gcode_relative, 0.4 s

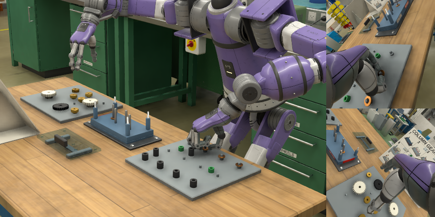R 476 -267 162, 1 0 -100, 90 43 0, 96, tips 15 -12 123, 24 106 124, 6 106 125, -10 41 66. L 425 290 15, 1 0 -100, -77 64 -1, 6, tips 18 -31 106, 18 -60 107, 6 -44 73, -10 -40 65. Base. Camera 1408 1311 662, -59 -73 -34, -78 63 1

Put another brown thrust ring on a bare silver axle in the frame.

T2 G91 G1 X0.0 Y-0.3 Z-0.4 A-0.4 B0.3 C0.0 S0.0
T2 M100 (thumb) -0.2 -1.3 0.0
T2 M100 (index) 0.3 1.5 -0.1
T2 M100 (middle) 0.0 -0.1 -2.4
T2 M100 (ring) 0.0 -0.1 -2.3
